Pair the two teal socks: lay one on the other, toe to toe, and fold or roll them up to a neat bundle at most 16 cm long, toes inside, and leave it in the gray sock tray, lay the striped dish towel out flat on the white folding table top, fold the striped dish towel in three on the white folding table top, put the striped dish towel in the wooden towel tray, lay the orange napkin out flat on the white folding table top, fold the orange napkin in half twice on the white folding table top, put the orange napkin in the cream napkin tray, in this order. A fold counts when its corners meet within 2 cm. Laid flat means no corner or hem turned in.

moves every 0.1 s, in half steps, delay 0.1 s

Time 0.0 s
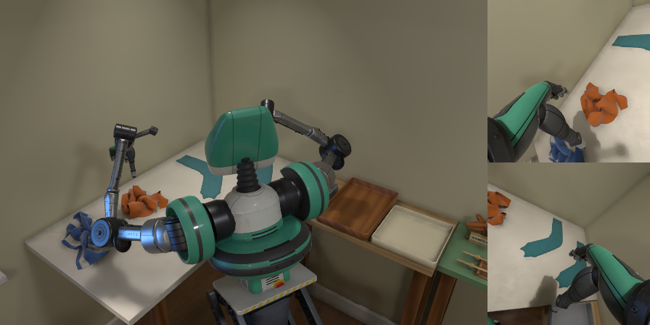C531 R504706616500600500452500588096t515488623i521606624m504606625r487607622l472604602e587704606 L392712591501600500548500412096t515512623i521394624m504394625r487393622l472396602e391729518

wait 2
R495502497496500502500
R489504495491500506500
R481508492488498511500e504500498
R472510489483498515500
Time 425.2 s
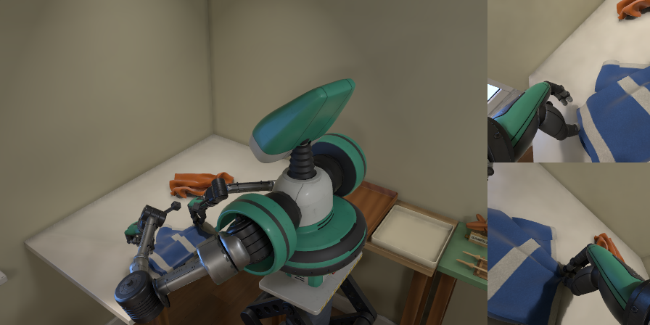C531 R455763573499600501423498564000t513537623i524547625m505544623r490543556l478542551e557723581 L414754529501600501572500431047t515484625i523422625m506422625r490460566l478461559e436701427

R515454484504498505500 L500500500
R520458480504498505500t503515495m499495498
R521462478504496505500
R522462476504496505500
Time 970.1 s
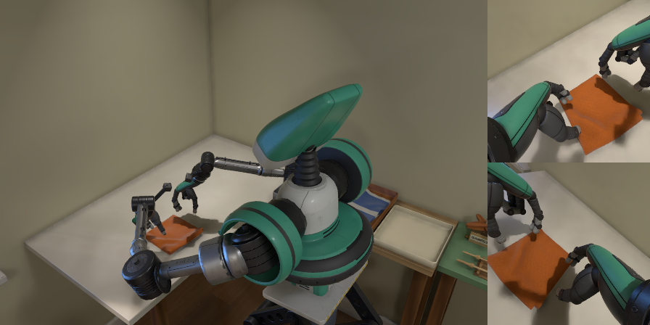C531 R445753580506598480410514542057t515511624i524583625m506583626r490540566l479539560e548714578 L422752551534593512565486425056t515489624i524418626m507417625r490460566l479461560e437701444

R546504473505494496500 L542502465501506498500
R545506474505494496500 L542504465
R541508477505496496500 L540506468501504498500
R536506481504496498500 L535504472e499496468
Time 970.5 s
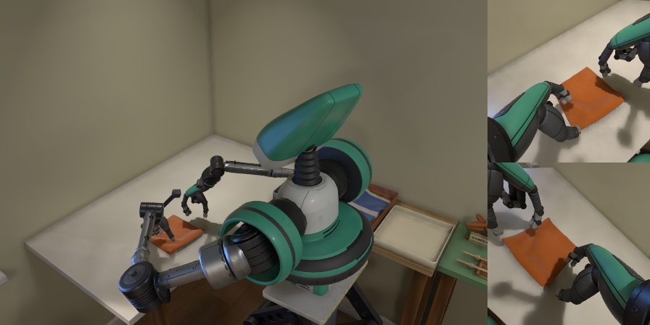C531 R455754574508598484409514539057t515511624i524583625m506583626r490540566l479539560e557714580 L431753543535593512562487423056t515489624i524418626m507417625r490460566l479461560e437701435

R530508484503496499500 L526504479500504500500
R520506487503496499500 L519502486
R510502495
L502500497
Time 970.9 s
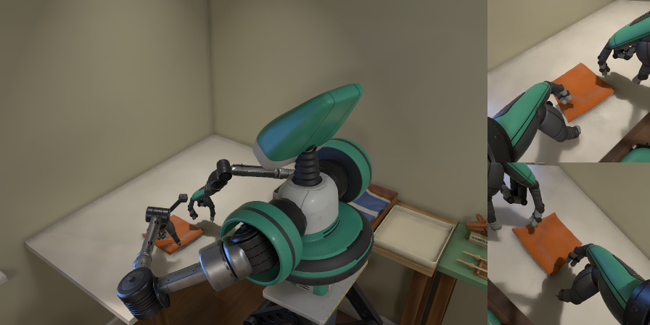C531 R461755571509599487408513537057t515511624i524583625m506583626r490540566l479539560e563715581 L436754539535593512560487421056t515489624i524418626m507417625r490460566l479461560e437701429

R500500500
hold
hold
R500502500 L500502500
R500506500 L500508500
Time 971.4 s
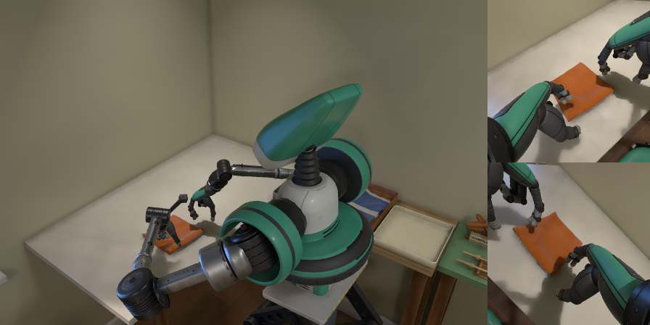C531 R461755571510599487408514537057t515511624i524583625m506583626r490540566l479539560e563715581 L436754539535593512560487421056t515489624i524418626m507417625r490460566l479461560e437701429

R501512498 L501514498
R501514498 L501516498
R501514498 L501516498
R501514498500502500500 L501516498
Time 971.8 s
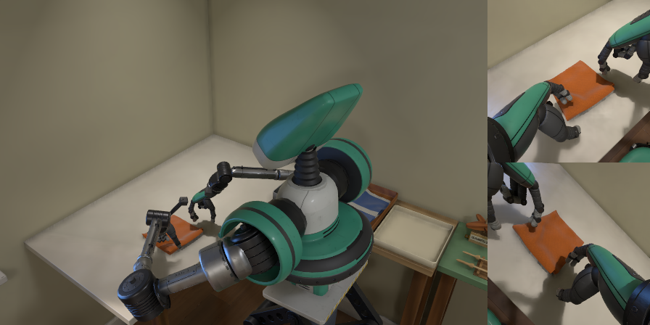C531 R461758571510599487408514537057t515511624i524583625m506583626r490540566l479539560e563716581 L436757539535593512560487421056t515489624i524418626m507417625r490460566l479461560e437702429

R503516499 L501516498
R503516499 L501514498
R503516499 L501514498
R502516497 L501514498
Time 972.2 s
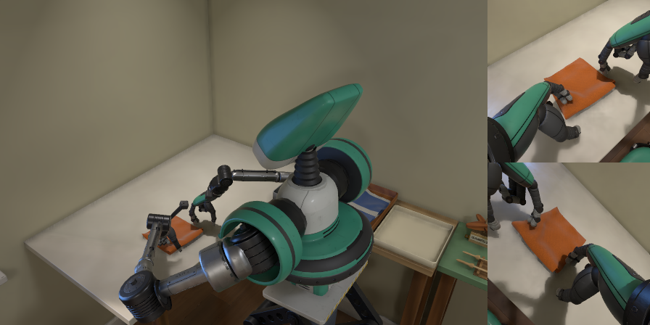C531 R461761571509599487408514538057t515511624i524583625m506583626r490540566l479539560e564717580 L437760539535593512560487421056t515489624i524418626m507417625r490460566l479461560e438703429

R505514496 L504514498
R508510495 L508510495
R510506492 L511506490
R512502489 L512502489
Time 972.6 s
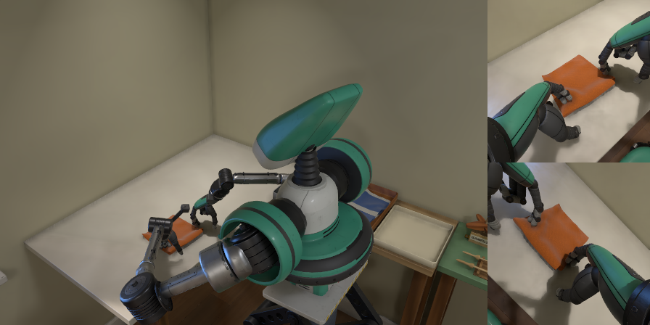C531 R462764570509599487408514538057t515511624i524583625m506583626r490540566l479539560e565718579 L438763538535593512560487421056t515489624i524418626m507417625r490460566l479461560e439705429

R512500489 L511502490
R513500492 L512500493
R509500494 L509500494
R505500496 L506498494
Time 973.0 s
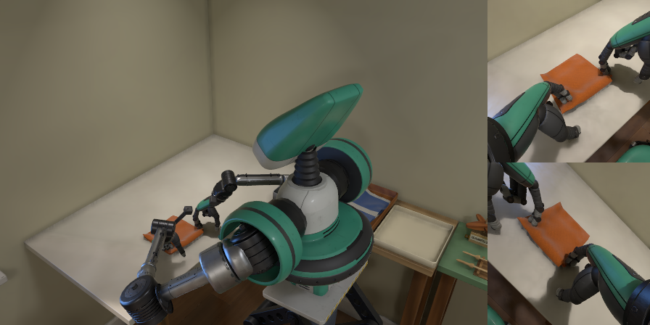C531 R465764568509599487408514538057t515511624i524583625m506583626r490540566l479539560e567718579 L440763536535593512560487421056t515489624i524418626m507417625r490460566l479461560e439705426

L504498498
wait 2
R502502501
R502504501
R503504499
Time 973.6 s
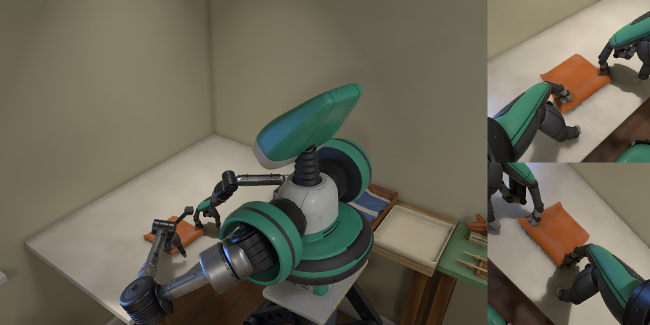C531 R465765568509599487408514538057t515511624i524583625m506583626r490540566l479539560e568718579 L441763535535593512560487421056t515489624i524418626m507417625r490460566l479461560e439705426

R504502498
R505502496
R507500497 L500500500
R507500497
